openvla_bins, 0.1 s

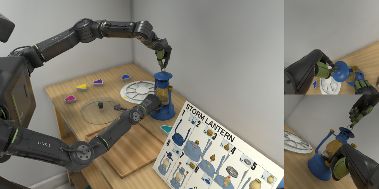R 68 57 1427, 44 31 84, 42 -90 11, 0, tips 21 44 81, 17 50 125, 6 44 74, -10 40 66, -22 38 60. L 96 -131 1362, 3 82 57, -73 41 -55, 0, tips 16 -39 124, 17 -53 126, 6 -45 63, -10 -43 56, -22 -42 51. Base. Camera 870, -2 -85 -53

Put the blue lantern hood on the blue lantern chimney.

128 128 128 128 128 128 0 128 128 128 128 128 128 128 128 128 128 128 128 128 128 128 128 129 128 128 128 128 0 128 128 128 128 128 128 128 128 128 128 128 128 128 128 128 128 128 128
